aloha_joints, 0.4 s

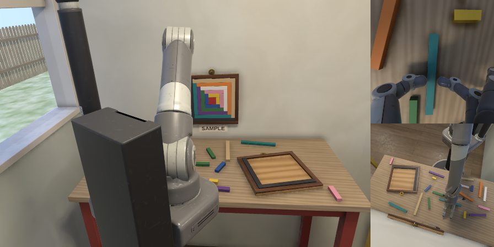R joints -34 42 9 107 -5 30 -3, 450 396 865, 0 16 -99, 83 56 9, 21, tips 0 -24 158, 30 125 157, 0 21 160, -30 125 157. Torso joints 804. Base. Camera -383 -481 1573, 66 63 -40, 67 -74 -6
[-0.601, 0.732, 0.162, 1.867, -0.094, 0.515, -0.046, 0.14, 0.000, -0.024, 0.158, 0.030, 0.125, 0.157, 0.000, 0.021, 0.160, -0.030, 0.125, 0.157, 0.804, 0.000, 0.000, 0.000]

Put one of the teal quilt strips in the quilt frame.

[-0.592, 0.737, 0.169, 1.871, -0.085, 0.499, -0.048, 0.14, 0.000, -0.024, 0.158, 0.030, 0.124, 0.157, 0.000, 0.021, 0.160, -0.030, 0.124, 0.157, 0.804, 0.000, 0.000, 0.000]
